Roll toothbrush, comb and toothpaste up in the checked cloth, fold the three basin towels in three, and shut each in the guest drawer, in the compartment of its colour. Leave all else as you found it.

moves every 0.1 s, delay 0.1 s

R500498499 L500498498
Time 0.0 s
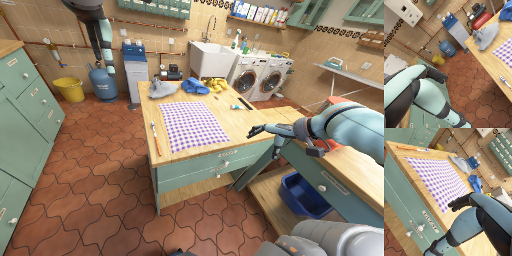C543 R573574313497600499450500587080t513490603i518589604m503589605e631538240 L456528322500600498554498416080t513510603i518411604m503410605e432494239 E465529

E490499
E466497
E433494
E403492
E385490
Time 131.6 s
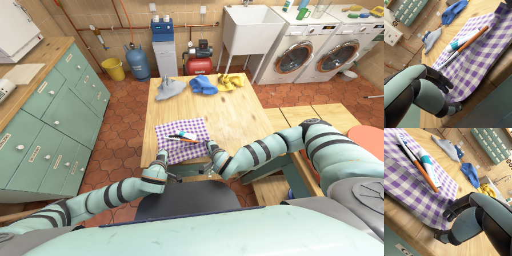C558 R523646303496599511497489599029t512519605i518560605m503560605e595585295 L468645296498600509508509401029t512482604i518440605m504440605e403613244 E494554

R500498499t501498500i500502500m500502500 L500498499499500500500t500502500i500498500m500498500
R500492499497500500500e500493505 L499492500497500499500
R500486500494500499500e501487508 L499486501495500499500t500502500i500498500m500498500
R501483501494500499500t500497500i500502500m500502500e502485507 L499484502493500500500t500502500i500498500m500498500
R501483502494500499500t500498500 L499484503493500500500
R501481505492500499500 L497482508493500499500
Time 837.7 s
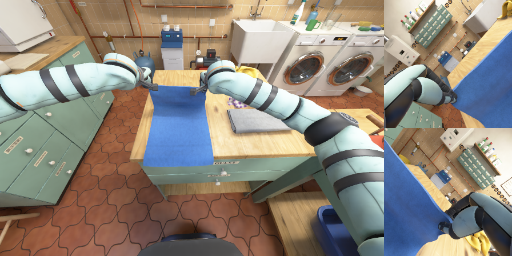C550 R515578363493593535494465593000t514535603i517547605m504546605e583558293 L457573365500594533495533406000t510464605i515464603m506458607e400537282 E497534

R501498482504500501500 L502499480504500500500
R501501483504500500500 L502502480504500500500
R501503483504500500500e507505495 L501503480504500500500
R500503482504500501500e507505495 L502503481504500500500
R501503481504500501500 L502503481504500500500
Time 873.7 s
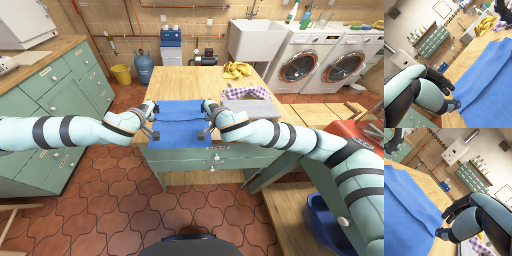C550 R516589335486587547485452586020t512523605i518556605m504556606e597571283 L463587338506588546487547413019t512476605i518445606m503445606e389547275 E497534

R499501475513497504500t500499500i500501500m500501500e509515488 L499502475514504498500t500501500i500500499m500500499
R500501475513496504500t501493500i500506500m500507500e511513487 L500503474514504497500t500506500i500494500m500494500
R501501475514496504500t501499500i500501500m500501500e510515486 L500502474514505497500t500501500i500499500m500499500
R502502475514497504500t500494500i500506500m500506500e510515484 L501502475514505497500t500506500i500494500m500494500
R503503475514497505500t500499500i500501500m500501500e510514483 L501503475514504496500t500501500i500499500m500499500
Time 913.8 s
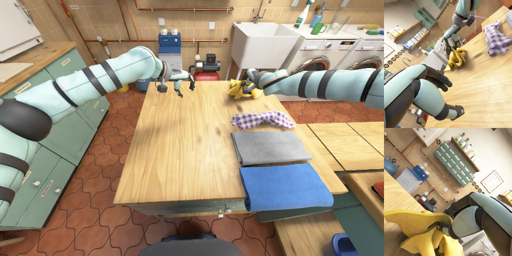C550 R564581383494586551500449586002t515533604i519547605m503548605e600528282 L494575363520597516422526442041t513488604i517434605m503434606e415546290 E497534

R480480496496498500500 L481491496500496500500
R481480498496498500500 L482491496500496500500t500501500i500499500m500499500e487492495
R481480498497498499500e480482504 L482491496500495500500
R481479497497498499500e479479502 L482491497500495500500i500499500m500499500
R479478496498497500500e480482502 L483489496500496500500
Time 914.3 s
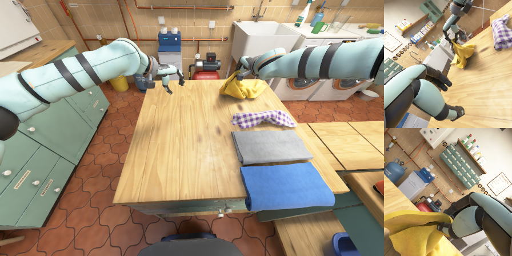C550 R553570381493589545496455589002t515532604i519546605m503548605e593516283 L484570361519596518428526436043t513489604i517433605m503433606e407541286 E497534

R477478495499497500500e484490503 L483490494499497499500
R478480496499498500500e488495503 L484491494498497498500
R479479496499497500500e488492502 L484488495498496498500t500501500i500499500m500499500
R478480496499497500500 L485489494498496499500
R477481496499497500500 L485489493498497499500
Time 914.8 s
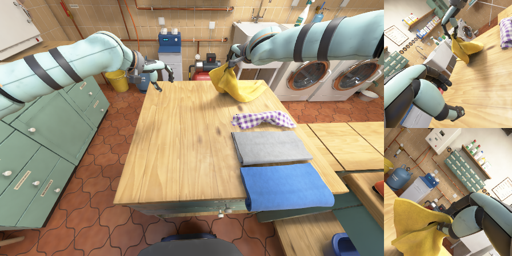C550 R541560381491590542491457590002t515532604i519546605m503548605e586509283 L474565360520596517434526430044t512489604i517432605m503432606e400538282 E497534

R477481496499497500500 L485489494498497498500
R478481496499497500500 L484490494499497498500
R478480496 L485490494499496499500
R478480495500498500500 L486489494498496499500t500501500i500499500
R480478492500497500500 L486487494498496498500
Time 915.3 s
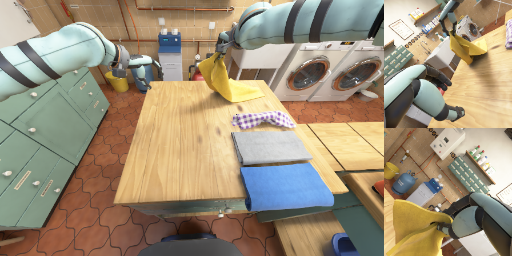C550 R529550380489591540487459590002t515532604i519546605m503548605e578504283 L466560357522596516439526425045t512489604i517432605m503432606e394535277 E497534

R482477491 L486485494498496497500m500499500
R482477490500499500500 L487485494498496497500
R481477490500499500500 L487485494498496497500
R481477490500499500500e485493498 L487484495497496497500
R481477490500499500500e485493498 L486484496497495497500t500501500i500499500
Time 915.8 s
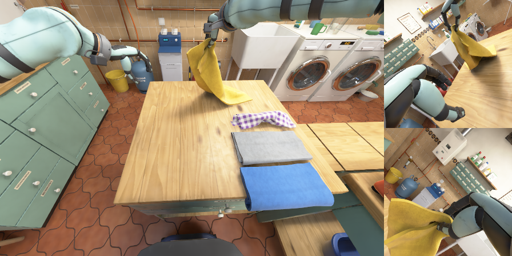C550 R518538376488591540484459590002t515532604i519546605m503548605e573499282 L458553354526596514447526419046t512490604i517431605m503431606e389532272 E497534

R481477490500499500500e486495499 L486484495498495497500
R484477489500499500500e488495498 L488484493498496496500m500499500
R491481483500500500500e496492494 L492486494498496496500
R498485476499501500500e503488489 L497487495498497497500
R502486472499502500500 L499487495498497497500
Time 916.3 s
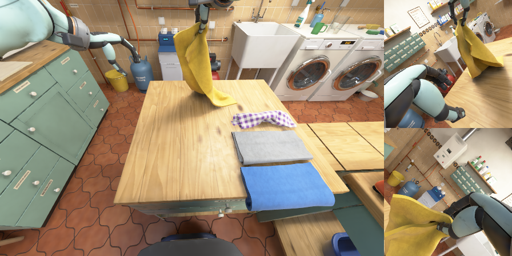C550 R510526369488591539484459590002t515532604i519546605m503548605e568494278 L451545352532594512456526414048t512491604i517430605m503430605e386529267 E497534

R502487471499502500500 L499488496498496496500t500501500i500499500
R501487473498502500500e508493492 L498488496498496496500
R499490473498503500500e510498496 L498488495498497496500m500499500
R500490473e509499496 L498488496498497496500
R500490474499502499500e509500496 L499489497498497497500
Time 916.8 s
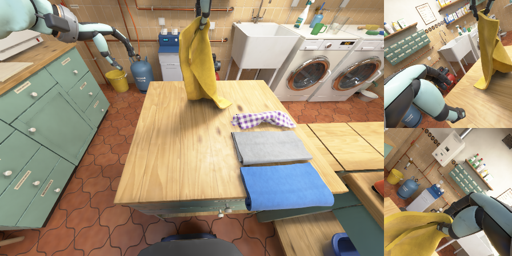C550 R509521354489592538488461591002t515532604i519546605m503548605e573487271 L450540350538592510464525410049t512492604i518430605m503430605e384527265 E497534

R501493484e504501500 L500492498499498498500
R501496494e500501502
hold
hold
R501498499
